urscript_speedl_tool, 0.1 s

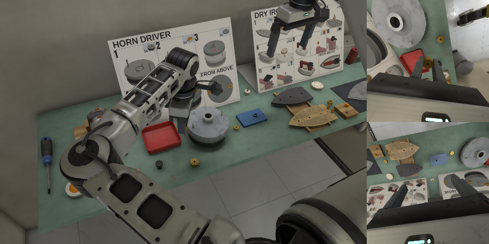R 297 406 660, 0 100 0, -90 0 -43, 110. L -5 546 483, 0 100 0, -19 0 -98, 22. Base. Camera 677, 0 74 67, 100 1 0

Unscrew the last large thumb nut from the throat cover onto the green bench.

speedl(in_tool([0.000, 0.000, 0.000, 0.00, 0.00, 0.00]), a=5) # right
rq_move(0) # right
speedl(in_tool([-0.010, 0.072, 0.066, 0.01, -0.02, 1.97]), a=5) # left
rq_move(227) # left
set_base([0.000, 0.000, 0.00])
